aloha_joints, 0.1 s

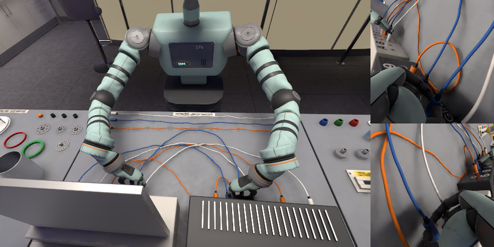R joints 63 36 -28 72 96 -92 -44, 646 -172 35, 40 -16 -90, -2 98 -19, 3, tips 14 27 90, 16 49 92, 5 38 53. L joints 67 37 -31 64 100 -92 -44, 656 184 37, 33 17 -93, -1 98 18, 2, tips 14 -28 90, 15 -48 92, 6 -38 53. Torso joints 214. Base. Camera 857 60 634, -65 -10 -75, -8 99 -6
[1.170, 0.647, -0.543, 1.121, 1.753, -1.611, -0.768, 0.03, 0.014, -0.028, 0.090, 0.015, -0.048, 0.092, 0.006, -0.038, 0.053, 1.093, 0.636, -0.487, 1.255, 1.671, -1.600, -0.769, 0.04, 0.014, 0.027, 0.090, 0.016, 0.049, 0.092, 0.005, 0.038, 0.053, 0.214, 0.000, 0.000, 0.000]

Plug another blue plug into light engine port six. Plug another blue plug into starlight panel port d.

[1.167, 0.650, -0.548, 1.135, 1.750, -1.613, -0.756, 0.00, 0.017, -0.043, 0.082, 0.018, -0.034, 0.083, 0.006, -0.038, 0.053, 1.092, 0.637, -0.487, 1.259, 1.672, -1.600, -0.767, 0.00, 0.015, 0.032, 0.089, 0.017, 0.044, 0.089, 0.005, 0.038, 0.053, 0.214, 0.000, 0.000, 0.000]
